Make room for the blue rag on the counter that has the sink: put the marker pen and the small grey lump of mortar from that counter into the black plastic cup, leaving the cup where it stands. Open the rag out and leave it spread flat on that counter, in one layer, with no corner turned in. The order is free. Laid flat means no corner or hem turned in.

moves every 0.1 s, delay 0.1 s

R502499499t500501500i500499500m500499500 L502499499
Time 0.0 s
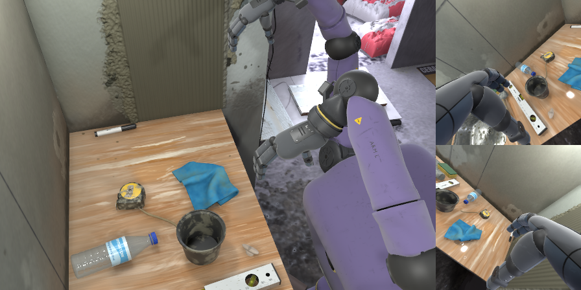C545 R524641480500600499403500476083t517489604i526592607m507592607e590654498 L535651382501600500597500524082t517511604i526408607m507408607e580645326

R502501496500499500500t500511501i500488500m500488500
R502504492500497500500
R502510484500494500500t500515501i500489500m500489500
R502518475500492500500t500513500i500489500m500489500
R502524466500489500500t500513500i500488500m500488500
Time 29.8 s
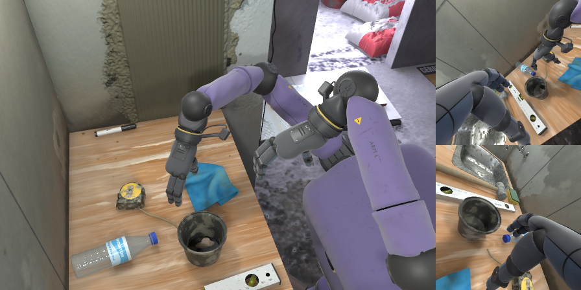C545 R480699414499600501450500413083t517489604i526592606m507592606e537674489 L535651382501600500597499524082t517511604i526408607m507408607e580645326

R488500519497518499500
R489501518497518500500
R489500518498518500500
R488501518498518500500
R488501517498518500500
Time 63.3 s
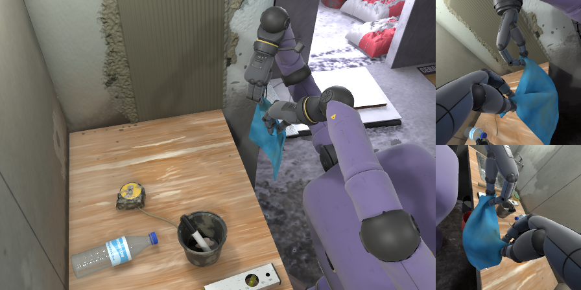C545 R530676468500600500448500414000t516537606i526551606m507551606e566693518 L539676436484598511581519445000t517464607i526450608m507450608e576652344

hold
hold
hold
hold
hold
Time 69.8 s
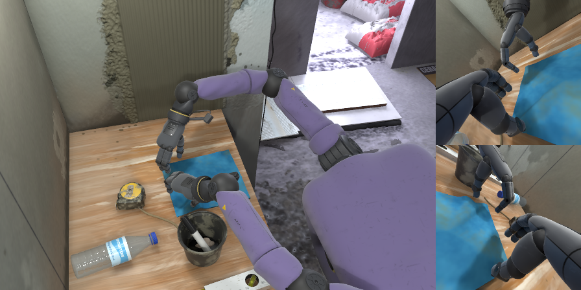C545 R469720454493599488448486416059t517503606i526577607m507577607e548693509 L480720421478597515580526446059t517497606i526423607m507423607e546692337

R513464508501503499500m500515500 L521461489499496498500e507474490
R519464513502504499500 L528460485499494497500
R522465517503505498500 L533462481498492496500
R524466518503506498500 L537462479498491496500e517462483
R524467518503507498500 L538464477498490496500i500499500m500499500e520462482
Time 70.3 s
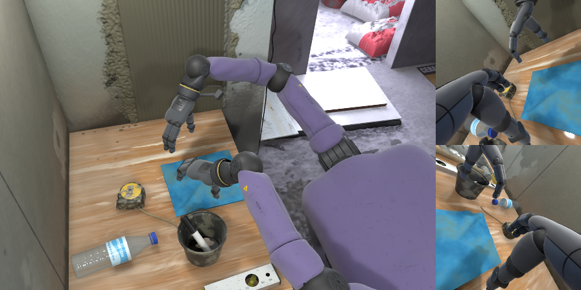C545 R478702461495600492441491420083t517489604i526592607m507592607e554690511 L494700412482598509587520456082t517511604i526409607m507409607e552674329

R524468517503507498500 L537466475498489496500e518470483
R522470516503507498500 L536469473499489495500e517476482
R521471516503508497500 L536470470499489495500e515480481
R521471516503508498500 L536471469498488495500e515483482
R520473514502507498500 L533474472499489495500
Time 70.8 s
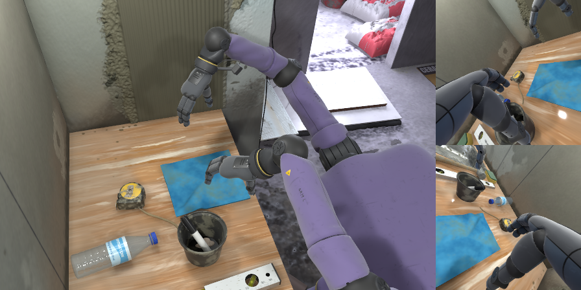C545 R490686471498600498430497428083t517489604i526592607m507592607e559687513 L514684397489599504596512475082t517511604i526408607m507408607e562660318

R516478512502506498500 L529478476499490496500
R511484508502504499500 L520484483499493497500
R508489505501502499500 L513489489499496498500
R505494502 L507494495
L503497498
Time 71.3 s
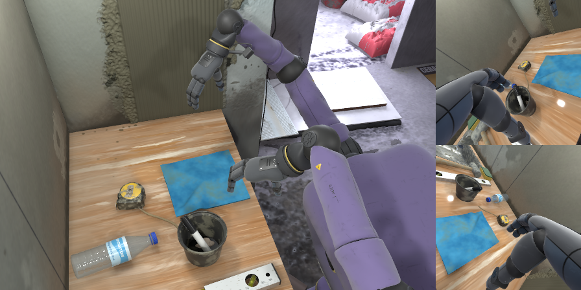C545 R495679475500600500426500433083t517489604i526592607m507592607e560684512 L523677389493600501599507486082t517511604i526408607m507408607e567655314

hold
hold
hold
hold
L501499499
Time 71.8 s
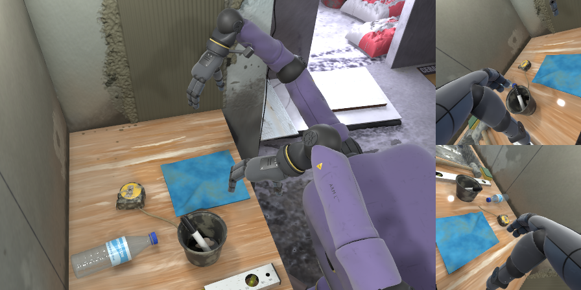C545 R495679475500600500426500433083t517489604i526592607m507592607e560684512 L523677389493600501599507485082t517511604i526408607m507408607e567655314

hold
hold
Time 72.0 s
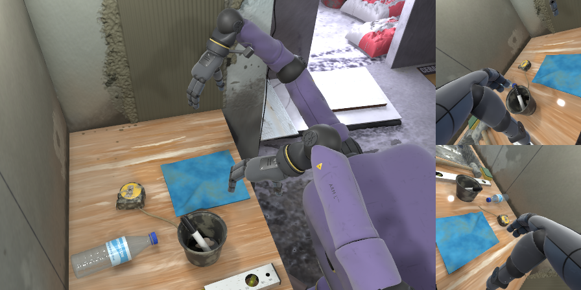C545 R495679475500600500426500433083t517489604i526592607m507592607e560684512 L523677389493600501599507485082t517511604i526408607m507408607e567655314

L501499499
done
